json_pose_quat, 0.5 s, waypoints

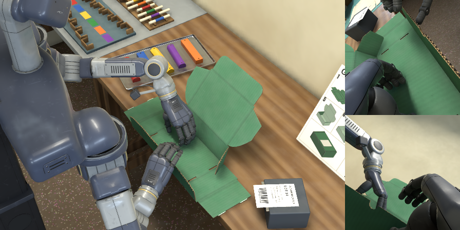R 333 -68 84, 78 46 -42, 36 21 91, 51, tips 13 12 125, 21 79 126, 4 79 125, -12 79 122, -28 81 110. L 431 39 17, 0 0 -100, -4 100 0, 57, tips 15 -10 125, 21 -81 125, 4 -84 125, -12 -85 122, -27 -87 109. Base. Camera -173 -942 1259, 37 61 -70, 84 -54 -3
{"right": {"position": [0.333, -0.068, 0.084], "rotation": [0.268, 0.421, 0.731, 0.467], "gripper": 0.051, "thumb": [0.013, 0.012, 0.125], "index": [0.021, 0.079, 0.126], "middle": [0.004, 0.079, 0.125], "ring": [-0.012, 0.079, 0.122], "little": [-0.028, 0.081, 0.110]}, "left": {"position": [0.431, 0.039, 0.017], "rotation": [0.002, -0.019, 1.000, 0.001], "gripper": 0.057, "thumb": [0.015, -0.010, 0.125], "index": [0.021, -0.081, 0.125], "middle": [0.004, -0.084, 0.125], "ring": [-0.012, -0.085, 0.122], "little": [-0.027, -0.087, 0.109]}, "base": [0.000, 0.000, 0.000]}

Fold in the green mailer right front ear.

{"right": {"position": [0.331, -0.117, 0.079], "rotation": [0.288, 0.476, 0.711, 0.430], "gripper": 0.065, "thumb": [0.015, 0.006, 0.125], "index": [0.021, 0.087, 0.126], "middle": [0.004, 0.087, 0.125], "ring": [-0.013, 0.087, 0.122], "little": [-0.027, 0.088, 0.110]}, "left": {"position": [0.430, 0.041, 0.007], "rotation": [0.000, -0.018, 1.000, -0.002], "gripper": 0.058, "index": [0.021, -0.083, 0.125], "middle": [0.004, -0.083, 0.125], "ring": [-0.012, -0.084, 0.122], "little": [-0.028, -0.086, 0.109]}}
